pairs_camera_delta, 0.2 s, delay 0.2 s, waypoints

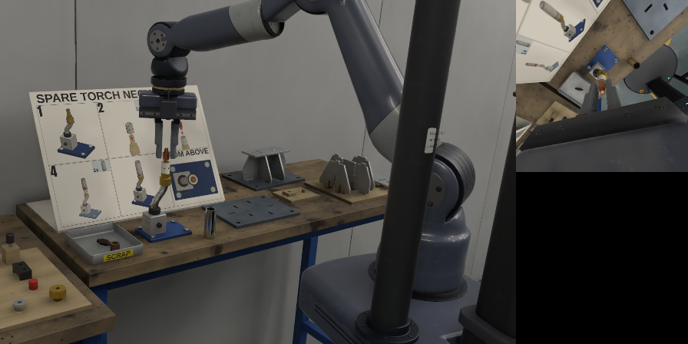R -187 -41 1241, -8 96 29, 98 3 18, 17. Base. Camera 513, 8 -95 -29

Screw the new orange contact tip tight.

position x=+0 y=-1 z=+0 rotation rx=+3.9 ry=-47.2 rz=-14.4 | base forward=+1 left=+0 turn_left=+0.0
